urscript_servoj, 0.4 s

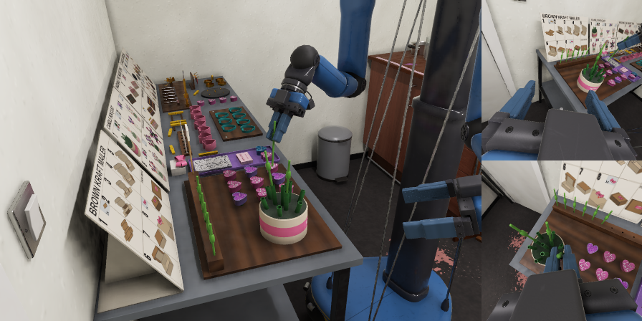R joints -19 -8 131 1 -82 -3, 474 -76 254, 61 23 -76, 37 -93 2, 11. L joints 48 3 102 72 -103 -78, 461 333 256, 60 -72 -35, -77 -64 0, 94. Torso joints 832. Base. Camera 957 647 660, -41 -78 -48, -87 49 -6
servoj([-0.3348, -0.1396, 2.2852, 0.0113, -1.4335, -0.0443]) # right
rq_move(225) # right
servoj([0.8448, 0.0519, 1.7850, 1.2620, -1.7987, -1.3635]) # left
rq_move(0) # left
set_torso([0.832])
set_base([0.000, 0.000, 0.0000])

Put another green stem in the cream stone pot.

servoj([-0.5182, -0.1171, 2.2523, -0.0763, -1.4087, 0.0648]) # right
rq_move(233) # right
servoj([0.8450, 0.0512, 1.7865, 1.2621, -1.7989, -1.3633]) # left
